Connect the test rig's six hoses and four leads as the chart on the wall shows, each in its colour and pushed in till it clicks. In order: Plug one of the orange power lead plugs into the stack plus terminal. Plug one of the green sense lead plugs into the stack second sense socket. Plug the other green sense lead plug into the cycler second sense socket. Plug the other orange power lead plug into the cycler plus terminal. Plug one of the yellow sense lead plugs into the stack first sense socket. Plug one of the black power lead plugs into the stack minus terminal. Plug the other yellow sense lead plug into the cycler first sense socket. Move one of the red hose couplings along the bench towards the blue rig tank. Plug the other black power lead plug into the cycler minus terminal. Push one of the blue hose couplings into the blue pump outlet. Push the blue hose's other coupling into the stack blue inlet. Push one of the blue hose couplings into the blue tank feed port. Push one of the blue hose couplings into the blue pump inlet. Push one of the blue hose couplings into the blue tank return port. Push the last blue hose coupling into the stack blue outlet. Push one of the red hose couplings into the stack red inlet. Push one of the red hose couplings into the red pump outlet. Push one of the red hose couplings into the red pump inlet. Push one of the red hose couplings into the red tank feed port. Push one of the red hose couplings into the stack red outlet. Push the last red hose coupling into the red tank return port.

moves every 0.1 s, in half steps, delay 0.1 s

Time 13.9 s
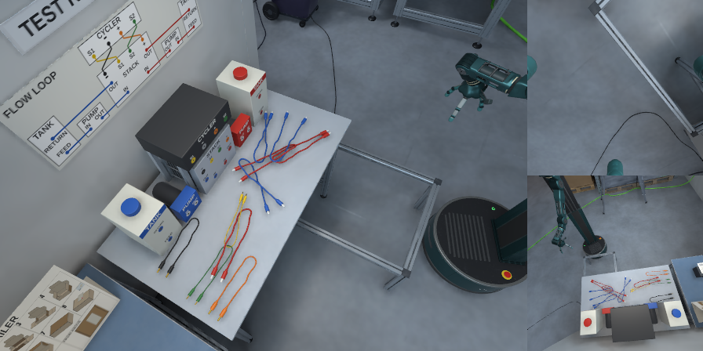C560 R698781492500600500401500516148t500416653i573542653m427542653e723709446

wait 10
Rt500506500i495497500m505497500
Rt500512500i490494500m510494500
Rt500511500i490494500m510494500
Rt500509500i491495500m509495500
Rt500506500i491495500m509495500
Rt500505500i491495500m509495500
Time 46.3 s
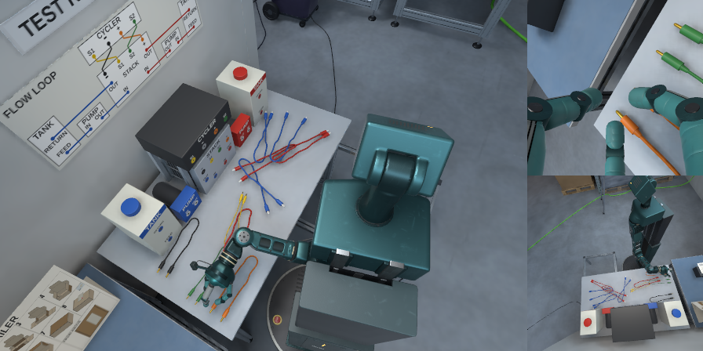C560 R437783291462575446538566565029t500478652i520511652m480512652e529765323

R499506502545498470500t500506498i493496497m507496497
R497508501542498469500t500495502i506503503m495503503
R499506502534500472500t500496502
R499504502524500477500
R499502502513500488500
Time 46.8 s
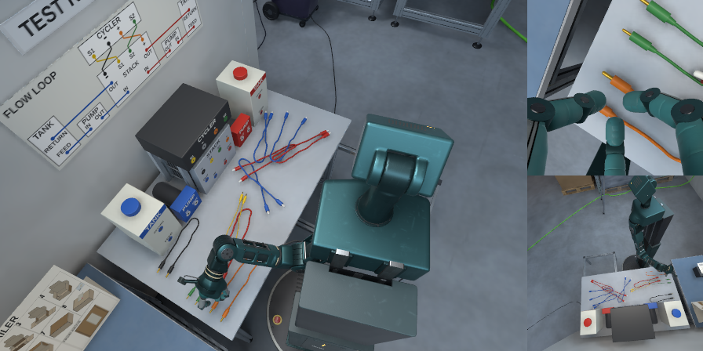C560 R437786293486597480549525583023t500480652i517510651m483510652e515761320

hold
hold
hold
R498524493
R497548486498502499500
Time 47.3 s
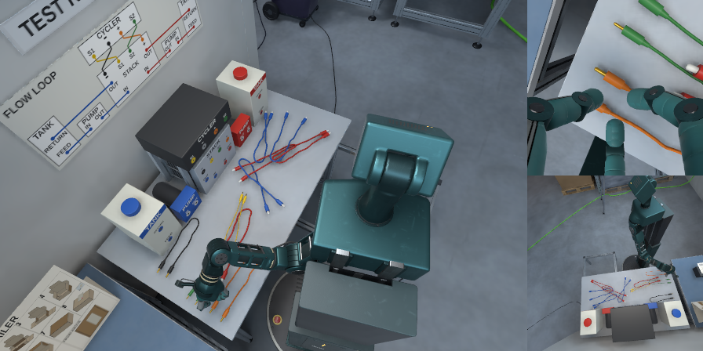C560 R437786293491598485551517584027t500478652i519511652m481511653e511760319

R496560483
R496556488
R498550493
R501540498
R500522500
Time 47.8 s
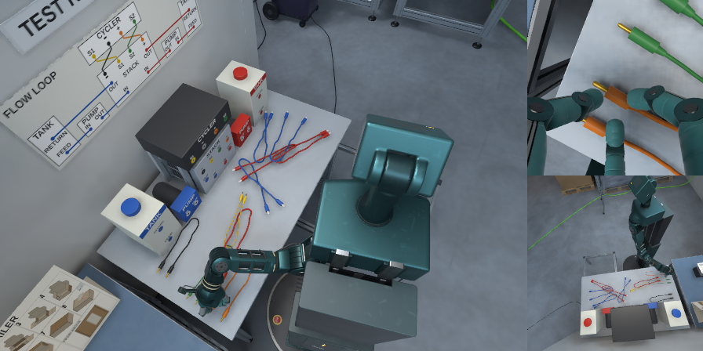C560 R436800290491598485551518584027t500478652i519511652m481511653e515761318

R500508500t500503500i498499500m503499500
R500502500499500502500t500505500i496498500m504497500
R500502500497500503500t500505500m505497500
R501504503t500501500i496498500m505497500
R501506503497500501500t500499500i496498500m504498500
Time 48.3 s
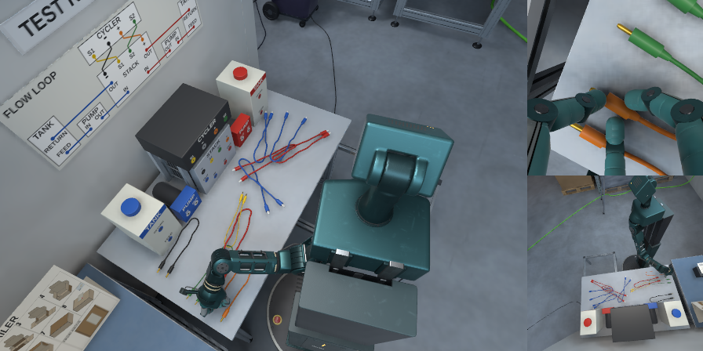C560 R436802290490598483551519584020t500482653i516509652m484509653e516762318

R501504503497500501500t500502499i499499499m502499499
R501504503497500501500t500506498i496498497m505497497
R501502503491500507500t500507497i495497497m506496496
R503502503480500514500
R504500506469500520500t500505498
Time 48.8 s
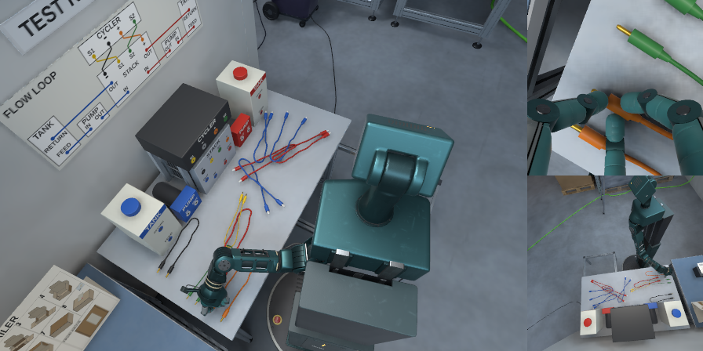C560 R436803290487597479550525583013t500484652i513507651m488507652e518762319

R506500507461500524500t500502499
R506500507459500525500t500501500
R506500507459500525500
R504502508459500525500t500501500i495497498m505497498
R502502507459500525500i495497497m505497497
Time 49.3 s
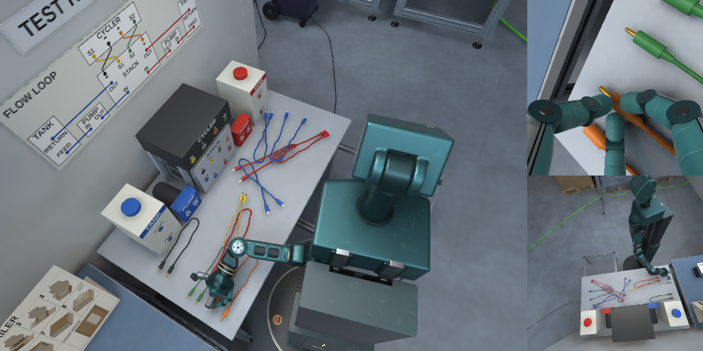C560 R437802291469581450542559569009t500488650i512507651m489506651e528765322

R502502505465500519500
R500502504475500514500t500501500
R499502502486500508500
hold
hold
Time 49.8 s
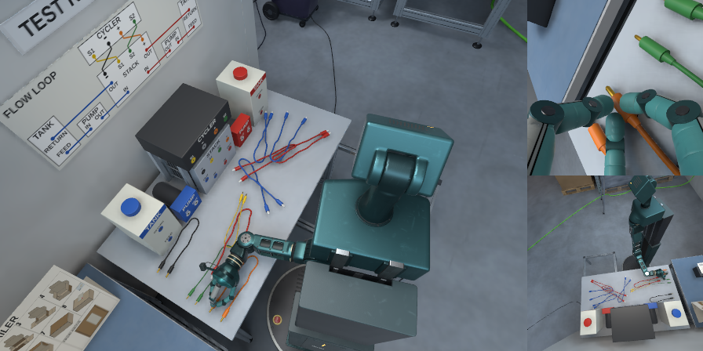C560 R437802292458559431531581550008t500490650i512507651m489506651e529765324

hold
hold
hold
hold
R503498499t500502499i493496496m508496496
Rt500497500i497498498m503499498
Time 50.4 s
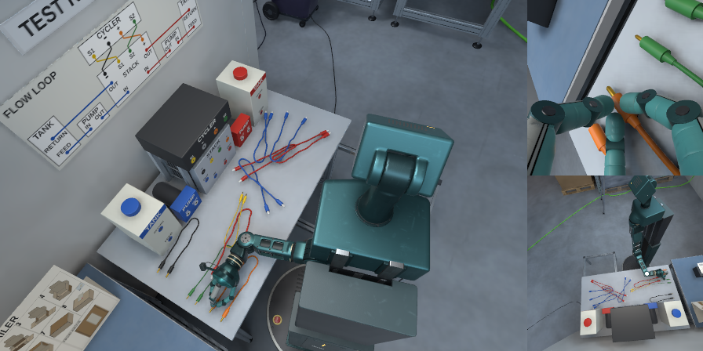C560 R437802292458558431531581550008t500490650i512507651m489506651e528765324

Rt500488502i506503501m493504501
Rt500482503i512507502m487508502
Rt500485502i513507502m486508502
hold
hold
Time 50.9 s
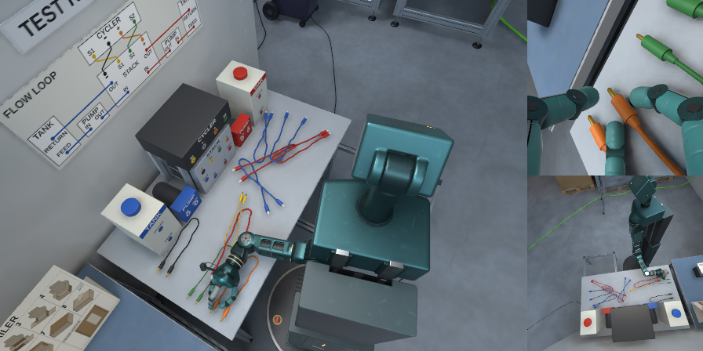C560 R437802291458558431531581550037t500473652i523513652m477513652e529765324

hold
R500498500
R500484500
R500470500
R500464500
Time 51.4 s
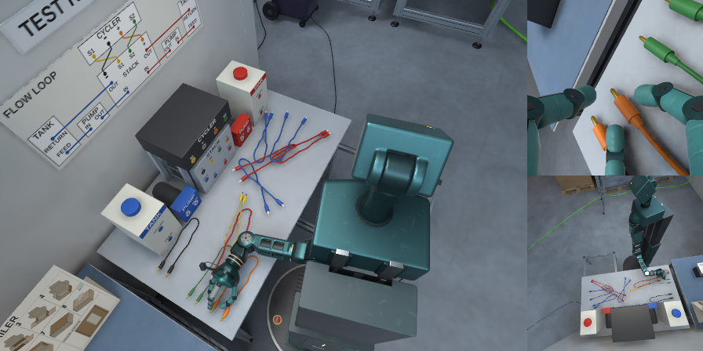C560 R437800291458558431531581550042t500471652i525515653m475515653e529765324

R500468500
R500480500
hold
hold
hold
R500478500
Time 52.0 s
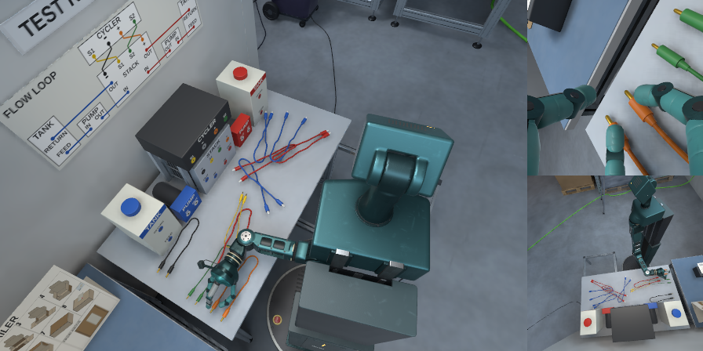C560 R437794291458559431531581550042t500471652i525515653m475515653e530766324

R500456500503500499500t500502500i497499500m503499500
R502444501510502497500t500505500i496497500m504497500
R502444501517502494500
R502466501530500488500t500505500i496497500m504497500
R501492503543500482500t500503499i495497498m505497498
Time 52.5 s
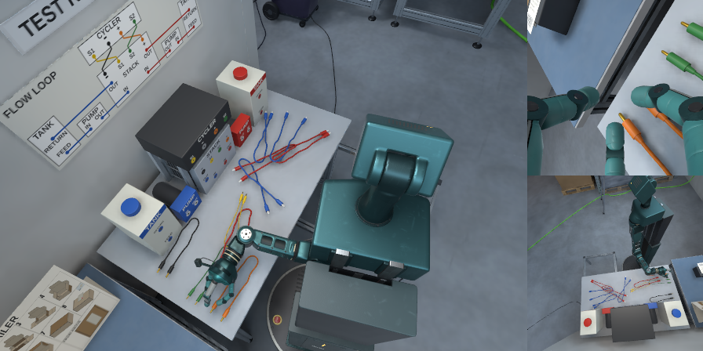C560 R438784292459564435533577555034t500475652i522513653m478513653e531766323

R501508503547502477500t500511496i485491493m515491493
R501510503548502473500t500502499i497498499m503498499
R499510504545502470500t500507498i492495497m508495497
R499510504542502469500t500495503i507504504m493504504
R499510504532500471500
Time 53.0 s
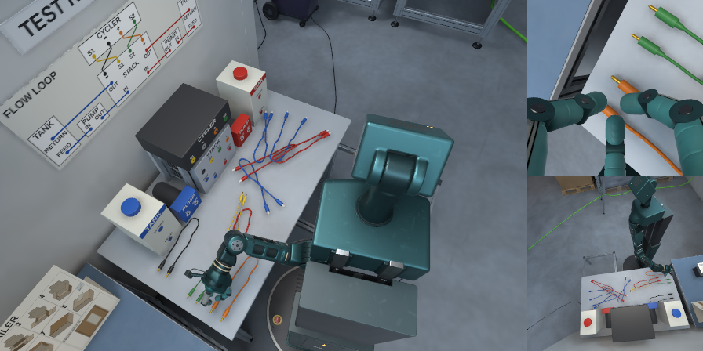C560 R438786293475591468546541579015t500483650i513507649m487507649e522764322

R499506502524500477500
R499504502513500488500
hold
R502500501
R502498501500500500500
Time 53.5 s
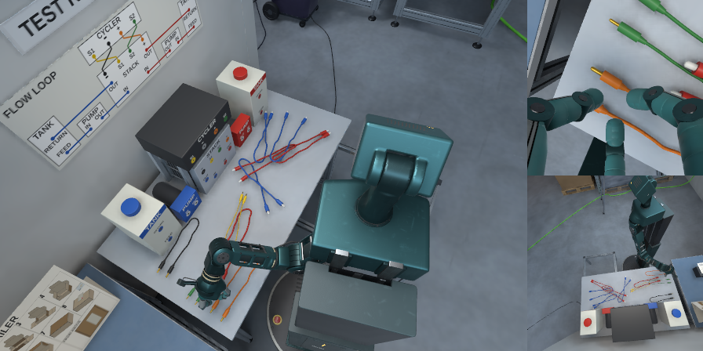C560 R438787294491598485551517584026t500478653i518511652m482511653e513761319

hold
R498504499
R496516494
R496530488
R493542485500502500500
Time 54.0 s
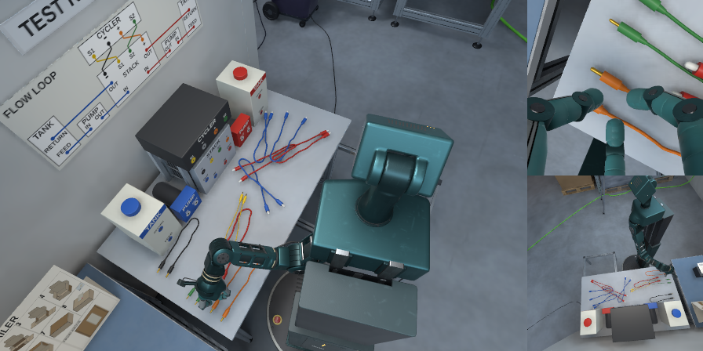C560 R438789294491598485551517584026t500478653i518511653m482511653e513761319

R493548485
R494546487
R496540492500500500500
R499534497
R500528500
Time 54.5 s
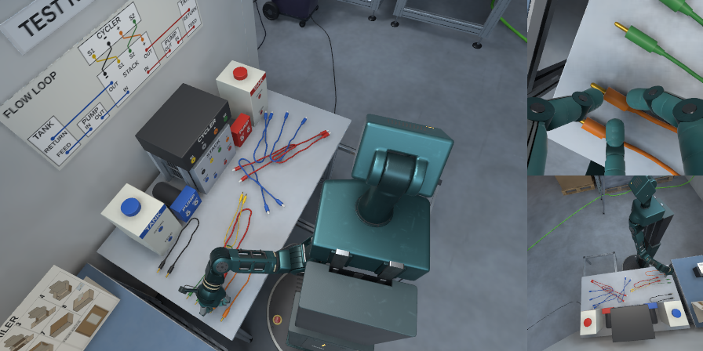C560 R437800291491599485552517584026t500478653i518511653m481511653e515761318

R500516500
R502508501t500501500i497499500m503498500
R502506501497500501500i496497500m505497500
R502506501
R502506501497500501500i495497500m501500500
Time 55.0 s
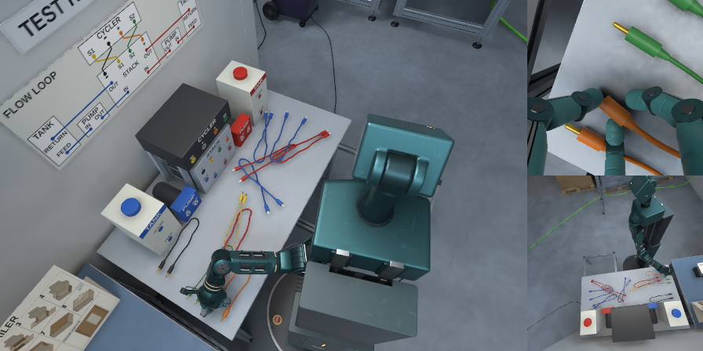C560 R436804290491598484552518583024t500478653i517510653m483510653e516762318

R501508503497500501500t500504499i498499499m503498499
R501508503497500501500t500507497i495497497m506496497
R501508503497500501500t500509496i495497496m508495496
R501506503491500507500t500508497i494496497m508495496
R502504505482500515500t500506498
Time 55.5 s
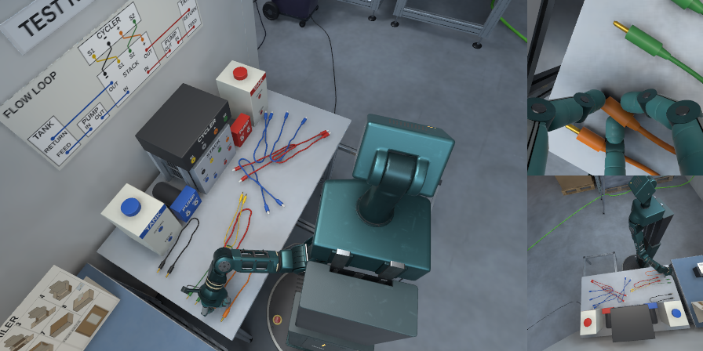C560 R437804290489598481552522583017t500481652i513508651m486508652e517762319

R504502506471500521500
R504502506463500525500
R504502506459500525500
R504502508456500526500
R504504508458500527500
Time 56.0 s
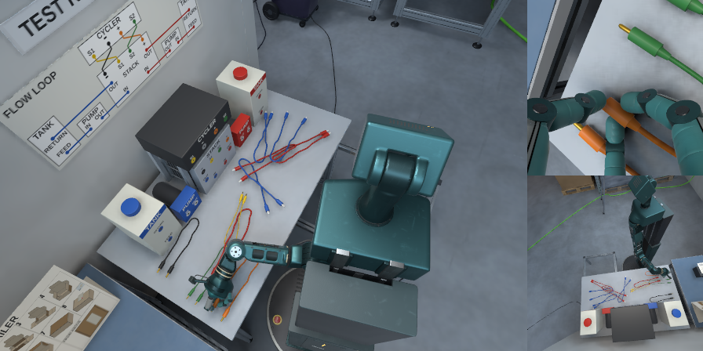C560 R437803291472586457545551573016t500481652i513508652m486508651e526765322

R504504508461500526500
R502502505467500520500
R501502503474500514500
hold
R499500502495500502500t500502499i493496496m507495497
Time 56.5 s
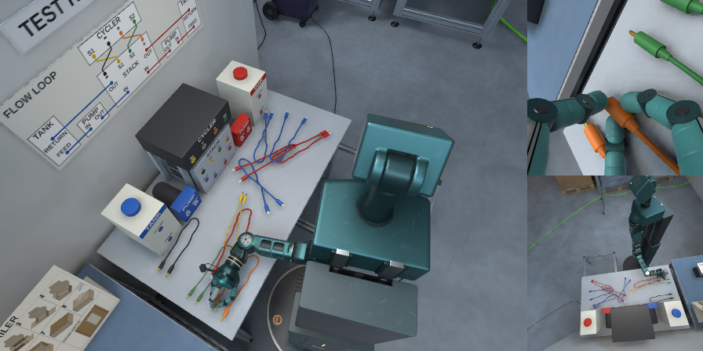C560 R437803292458561433532579552014t500484651i513507652m487508651e529765324

hold
hold
R503476499505500498500t500503499i490495495m510494495
R504450500510500495500t500510495i483491489m518490489
R506426502511502493500t500515492i476487483m525486483
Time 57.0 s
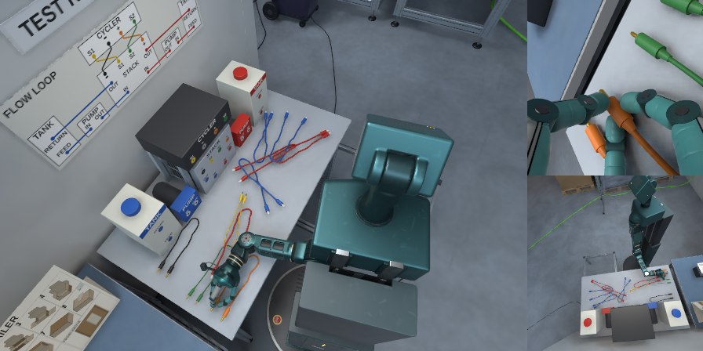C560 R437802292458560432532580551013t500485651i513507651m487507652e529765324

R504412506511504493500i476487482m525486482
R501404513508506495500i476487483
R499404521506506496500t500506497i479490486m522488485
R496408528501508498500i479490487m523488485
R494410534498510499500t500504498i481492489m520490487
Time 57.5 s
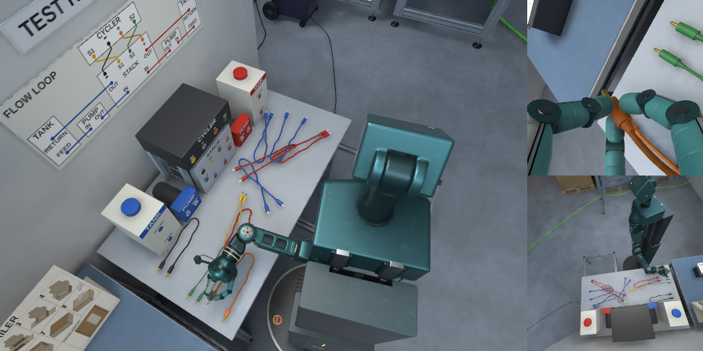C560 R438780295459568439538573556009t500489649i512507650m488507651e531766323

R492412538497512501500t500504499i482493490m519491488
R492412540496512505500i482493489m520491488
R491414541494514504500i481493489m520491488
R490416543494514504500t500504498i481493489m520491488
R490416545496514505500i481493489m520492487
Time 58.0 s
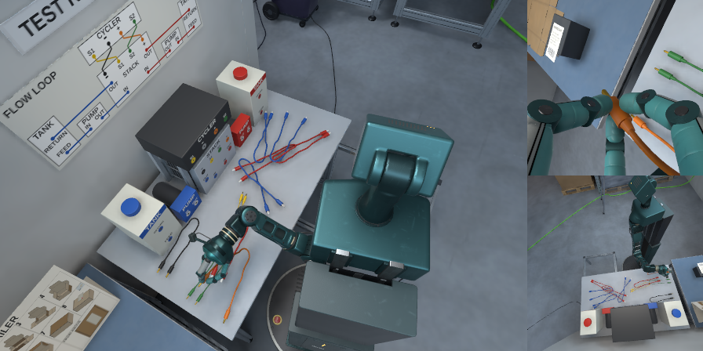C560 R436756305451565442542576550010t500488650i512507651m487507652e526764327

R491416546496514505500i481494489m521492487
R491422552496516505500i480494489m521492487
R488430562496520505500i480494489m521492487
R488440572497524503500t500503499i480494489m521492487
R488452579497528503500i480495489m522492487
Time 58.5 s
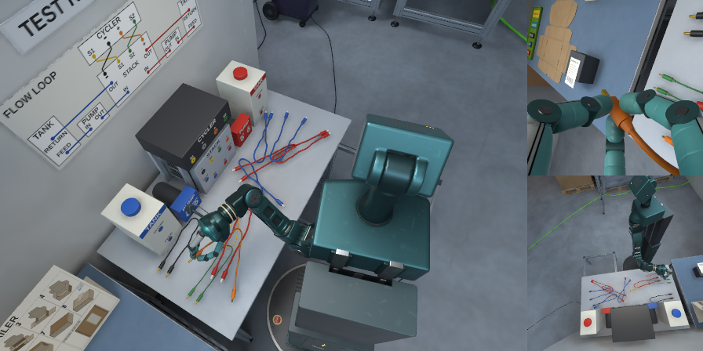C560 R433735319440561448546579540010t500488649i512507651m487507651e517761335

R488468585499530502500i480495489m522492487
R486478589499532502500i480495489m522492487
R485486593499532502500t500503499i479495488m522493486
R485494593500532500500t500504498i478494487m524492485
R486494591502532501500i477494486m525491484
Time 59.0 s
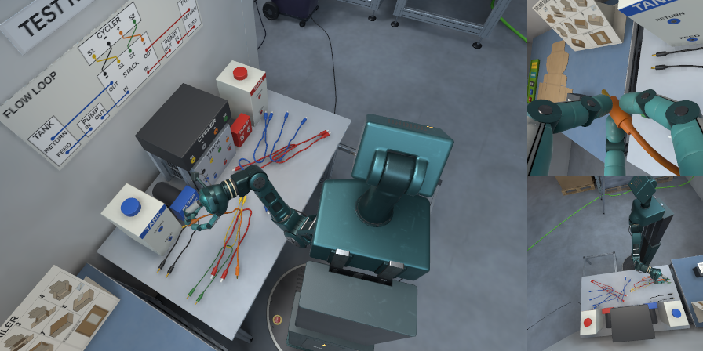C560 R429727342427559464553581525010t500488650i512507651m488507651e514758342

R488496585502532501500t500505498i476493485m526491483
R492496567500526500500t500506497i474492484m527490481
R493496547501518498500i474492484m528490481
R495498524501510498500i473492483m529489480
R498500510i473492482m528490480
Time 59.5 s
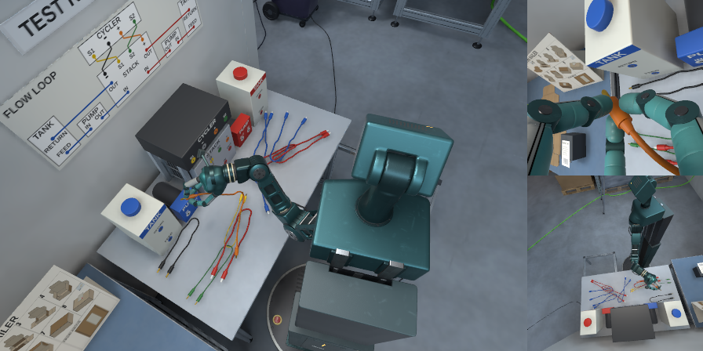C560 R426726362421559483558581512010t500488649i512507651m488507651e514756347

Ri473492482m528490481
R501500498502500501500i473492482m528491481
Rt500505498i473492482m527491481
Ri473492482m528491481
Ri472492482m528491481
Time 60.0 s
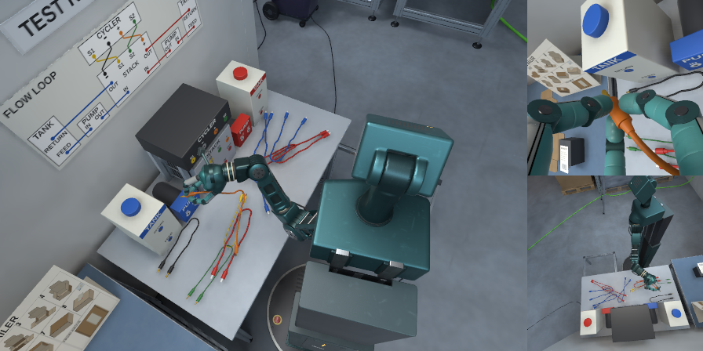C560 R425726363421559485558581511010t500488649i511507650m488507651e514756347

Ri472492482m528491481
Ri472493482m528491481
Rt500504498i472493482m528491481
Ri472493482m528491481
Rt500504499i472493482m528491481
Ri472493482m528491481
Ri472493482m528491481
Rt500503499i472493482m528492481
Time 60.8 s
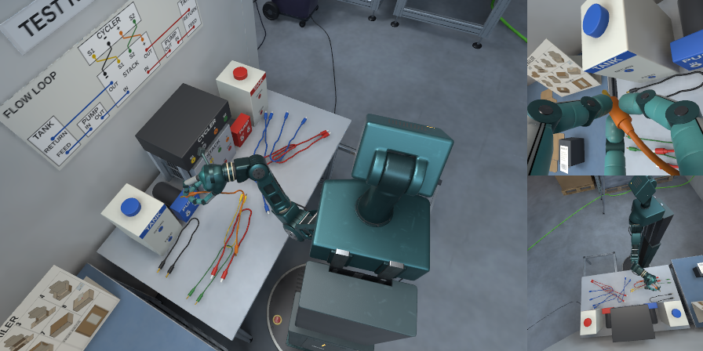C560 R425726363421559485558581512010t500488650i511507650m488507651e514756347

Ri472493482m529492481
Ri472493482m529492481
Ri472493482m529492481
Ri472494482m529492481
Ri471494482m529492481
Rt500502499i471494481m529492480
Ri471494481m529492480
Ri472494482m529492480
Ri472495483m529492480
Ri472495482m529492480
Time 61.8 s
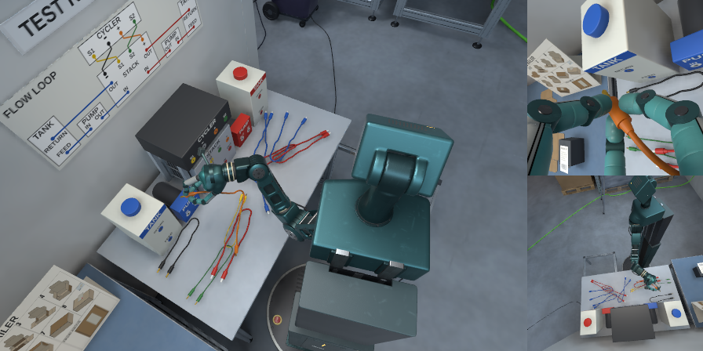C560 R425726363421559485558581512010t500488650i511507650m488507651e514756347

Ri472494482m529492480
Ri472494482m529492480
Ri472494482m529492480
Ri472494483m529492480
Ri472494483m529492480
Ri472494483m529492480
Ri472494483m529492480
Rt500502500i472494483m529492480
Ri472494483m529492480
Ri472494483m529492480
Ri472494482m529492480
Ri472494482m529492480
Ri472494482m529492480
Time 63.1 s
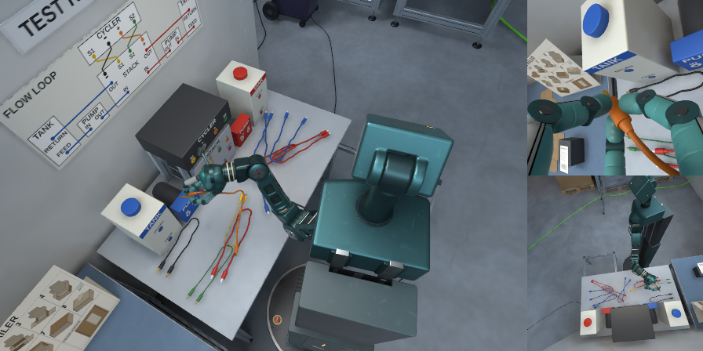C560 R425726363421559485558581512010t500488650i511507650m488507651e514756347

R502492501499500502500i472494482m529492480
R504472500497500507500i472494482m529492480
R504452500498500512500i472494482m529492480
R503440503498502512500i472494482m529492480
R495436509498504512500i472494482m529492480
R484438515499504508500i472494482m529492480
